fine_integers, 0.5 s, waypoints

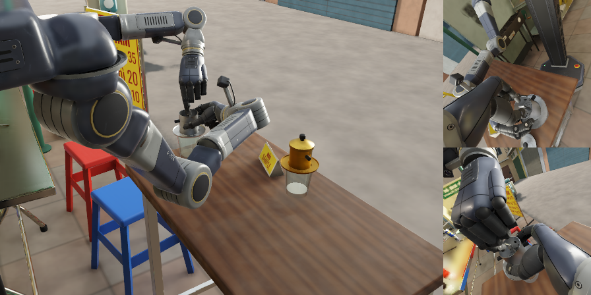R 530 132 936, -55 69 -47, 78 63 0, 49, tips 16 15 124, 24 79 125, 7 79 125, -10 43 56, -22 42 51. L 525 136 985, 0 1 -100, 66 75 1, 6, tips 16 -31 124, 16 -61 125, 7 -43 67, -10 -42 59, -21 -40 54. Base. Camera -131 -725 1437, 59 65 -48, 74 -67 0
52975,13236,93639,-9108,-19012,-5455,4894,1584,1470,12423,2395,7858,12518,681,7871,12549,-1029,4273,5560,-2194,4173,5116,52539,13625,98498,-11111,-29365,-107,601,1561,-3125,12438,1573,-6126,12499,652,-4327,6663,-1002,-4161,5882,-2142,-4033,5368,0,0,0

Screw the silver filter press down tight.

52928,13316,93469,-9126,-19042,-5417,3443,1540,3894,11928,2239,6606,12385,635,6718,12260,-1044,4303,5522,-2132,4129,5206,52580,13730,98482,5695,-30923,-2,649,1461,-3125,12438,1553,-6233,12501,656,-4369,7094,-999,-4101,6294,-2180,-3966,5798,7,0,-1
